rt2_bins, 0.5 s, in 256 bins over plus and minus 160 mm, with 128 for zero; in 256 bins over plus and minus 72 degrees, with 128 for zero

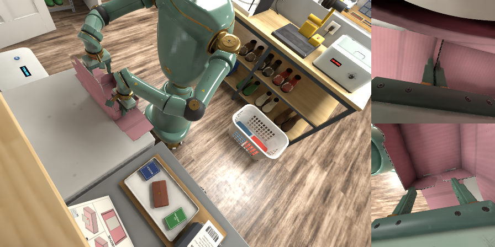R 485 -121 80, 0 1 -100, 100 5 0, 76. L 506 93 32, 15 1 -99, 6 -100 0, 2. Base. Camera 716 534 785, -48 -24 -85, -72 66 22

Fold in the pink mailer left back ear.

0 136 128 118 128 128 128 79 128 128 128 128 128 128 248 128 128 128
